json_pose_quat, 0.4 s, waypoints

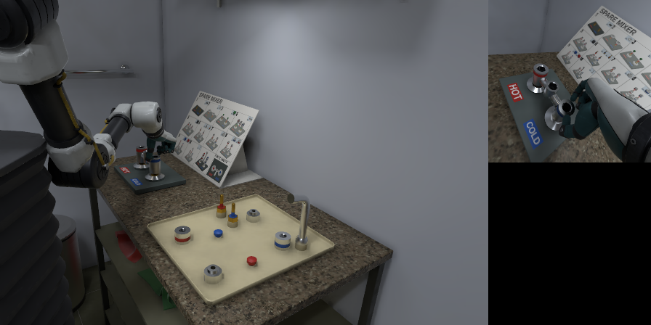R 593 -226 96, 13 18 -98, 94 -33 6, 20, tips 17 21 107, 17 70 108, 7 44 72, -10 40 64, -21 39 58. Base. Camera -500 -508 512, 93 -2 -36, 0 -100 5
{"arm": {"position": [0.593, -0.226, 0.096], "rotation": [0.035, -0.809, -0.577, -0.104], "gripper": 0.020, "thumb": [0.017, 0.021, 0.107], "index": [0.017, 0.070, 0.108], "middle": [0.007, 0.044, 0.072], "ring": [-0.010, 0.040, 0.064], "little": [-0.021, 0.039, 0.058]}, "base": [0.000, 0.000, 0.000]}

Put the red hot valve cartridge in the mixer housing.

{"arm": {"position": [0.594, -0.225, 0.128], "rotation": [0.034, -0.809, -0.577, -0.105], "gripper": 0.017, "thumb": [0.017, 0.024, 0.107], "index": [0.017, 0.069, 0.108], "middle": [0.007, 0.044, 0.074], "ring": [-0.010, 0.040, 0.065], "little": [-0.021, 0.039, 0.059]}}
